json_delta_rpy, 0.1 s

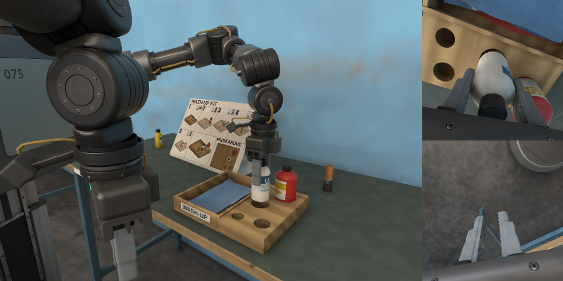R 419 -199 177, 0 0 -100, -71 71 0, 18. L 549 227 120, -1 0 -100, 32 95 0, 48. Base. Camera 591 -422 401, -26 93 -27, 97 26 -2

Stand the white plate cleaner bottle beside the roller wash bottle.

{"left": {"position": {"x": 0.5, "y": -0.5, "z": -3.4}, "grip": 0.39}}
